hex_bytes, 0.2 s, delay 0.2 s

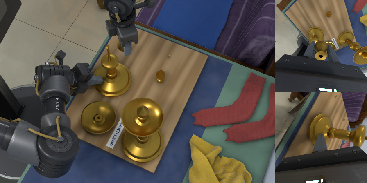R -141 1154 617, 63 69 34, 61 -72 32, 0. L -44 944 621, 0 100 0, 32 0 -95, 42. Camera 1983, -1 90 45, 100 1 0

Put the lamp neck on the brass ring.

800800800800800800FFF75A78D80D800800800B68
